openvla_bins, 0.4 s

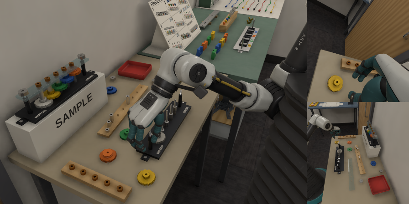R -16 107 693, -2 83 56, -77 34 -53, 27, tips 15 25 124, 24 67 126, 6 68 126, -10 40 66, -21 39 60. Base. Camera 608, 0 -81 -59

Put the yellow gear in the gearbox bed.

124 164 132 129 113 116 73 128 128 128 128 128 128 128 128 128 128 128 128 128 128 128 128 128 128
